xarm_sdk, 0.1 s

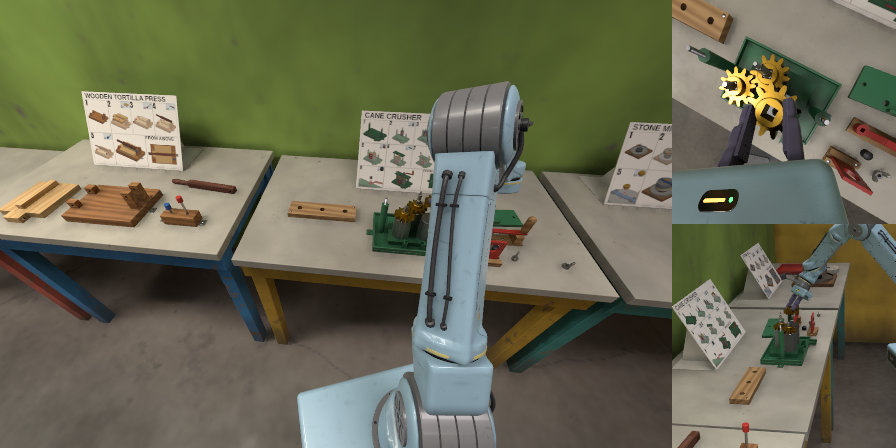R 550 -274 191, 61 20 -77, 31 -95 0, 31. Base. Camera 19 166 696, 69 -16 -71, -22 -97 0
arm.set_servo_cartesian([549.6, -274.0, 191.4, 179.8, -40.1, 18.0])
arm.set_gripper_position(368)
base.move(0.0, 0.0, 0.0)

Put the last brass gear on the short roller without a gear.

arm.set_servo_cartesian([547.4, -274.6, 186.4, 179.9, -40.1, 18.0])
arm.set_gripper_position(0)
